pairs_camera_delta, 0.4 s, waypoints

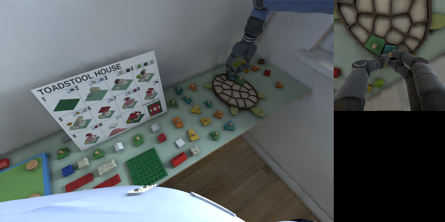R 383 -228 832, 0 57 82, -97 -20 15, 0, tips 0 -11 177, 15 14 179, -15 6 176. Base. Camera 613, 0 -58 -82

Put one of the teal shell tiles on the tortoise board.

position x=+0 y=+4 z=+5 rotation rx=+0.0 ry=-0.1 rz=+0.0 thumb thumb_x=+0 thumb_y=+7 thumb_z=-2 index index_x=+0 index_y=-11 index_z=-5 middle middle_x=+0 middle_y=+1 middle_z=+0 | base forward=+0 left=+0 turn_left=+0.0
